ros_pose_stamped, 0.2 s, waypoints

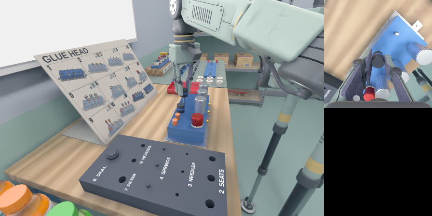R 530 90 73, 0 0 -100, -79 -61 0, 24. Base. Camera 434 593 277, 30 -82 -48, -95 -31 -6
pose: {position: {x: 0.5300, y: 0.0896, z: 0.0727}, orientation: {x: 0.898, y: -0.440, z: 0.000, w: 0.001}}
gripper: {position: 0.0240}
base: {forward: 0.0000, left: 0.0000, turn_left: 0.000}

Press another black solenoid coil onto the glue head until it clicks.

pose: {position: {x: 0.5282, y: 0.0887, z: 0.0687}, orientation: {x: 0.898, y: -0.440, z: 0.000, w: 0.002}}
gripper: {position: 0.0154}
base: {forward: 0.0000, left: 0.0001, turn_left: 0.000}
